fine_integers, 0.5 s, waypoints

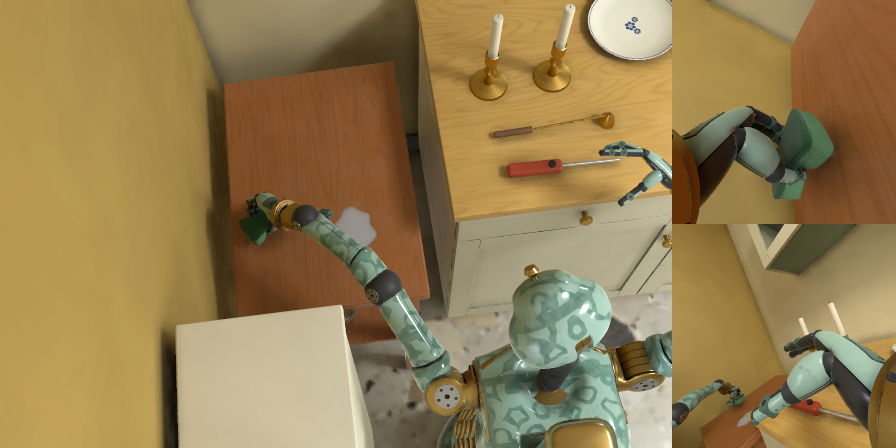R 402 -180 1013, -14 97 -18, 91 20 37, 81, tips 13 -10 103, 18 89 104, 3 90 105. L 505 523 798, -6 40 -92, -85 -50 -16, 38, tips 12 -9 105, 18 -60 106, 3 -59 106. Camera -262 292 2499, 40 4 -92, -10 -99 -8
40203,-17973,101318,-9698,-16827,-12785,8060,1260,-1029,10332,1784,8900,10427,338,8955,10527,50535,52322,79792,-24469,13425,3592,3811,1195,-886,10481,1778,-5987,10563,336,-5928,10604

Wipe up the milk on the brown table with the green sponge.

40191,-18127,101297,-9690,-16809,-12796,8060,1259,-1023,10334,1785,8896,10429,337,8952,10528,52962,41729,79780,-22488,16155,2893,2311,1233,-1723,10454,1750,-5465,10474,338,-5579,10524
